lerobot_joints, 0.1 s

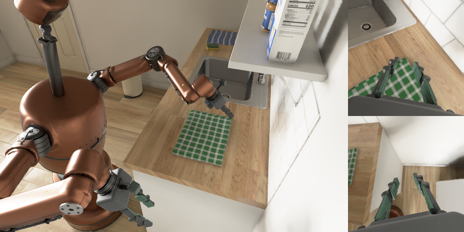R joints 109 88 -67 82 -77 84 4, 710 -364 1043, 46 14 -88, 30 -95 0, 49. L joints 122 50 -96 76 78 -88 -85, 869 265 980, 43 43 -80, 71 -71 0, 50. Torso joints 179. Camera 895 -621 1721, -25 70 -67, 95 33 -1
{"right_j1.pos": 108.6, "right_j2.pos": 88.2, "right_j3.pos": -67.0, "right_j4.pos": 81.5, "right_j5.pos": -77.2, "right_j6.pos": 83.9, "right_j7.pos": 4.1, "right_grip.pos": 36, "left_j1.pos": 122.0, "left_j2.pos": 50.1, "left_j3.pos": -95.8, "left_j4.pos": 76.1, "left_j5.pos": 77.9, "left_j6.pos": -88.1, "left_j7.pos": -85.0, "left_grip.pos": 36, "t1.pos": 178.8}

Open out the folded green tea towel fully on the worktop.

{"right_j1.pos": 108.6, "right_j2.pos": 88.2, "right_j3.pos": -67.0, "right_j4.pos": 81.5, "right_j5.pos": -77.2, "right_j6.pos": 84.0, "right_j7.pos": 4.2, "right_grip.pos": 36, "left_j1.pos": 121.2, "left_j2.pos": 49.9, "left_j3.pos": -96.0, "left_j4.pos": 76.3, "left_j5.pos": 77.4, "left_j6.pos": -87.4, "left_j7.pos": -84.4, "left_grip.pos": 36, "t1.pos": 178.7}
